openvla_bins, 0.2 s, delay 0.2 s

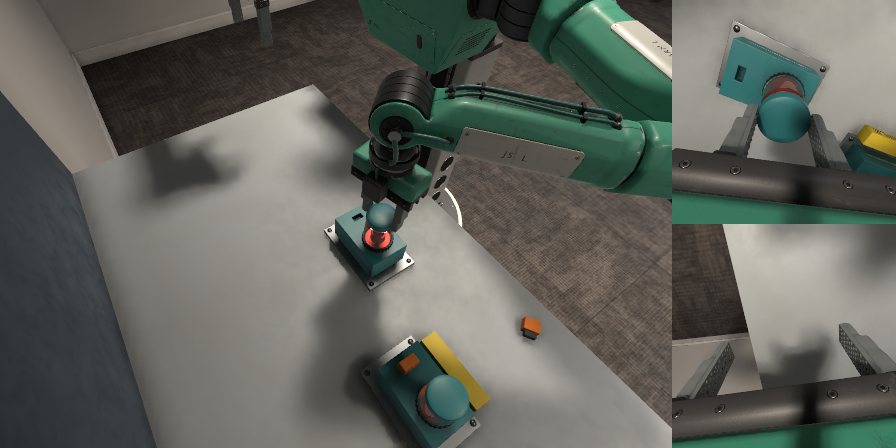R -172 -403 724, -1 57 82, 60 66 -46, 110. L 79 -18 599, -1 58 82, 73 56 -39, 53. Camera 621, 1 -58 -82

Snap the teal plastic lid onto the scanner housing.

128 128 128 128 128 128 255 128 123 121 128 128 128 99
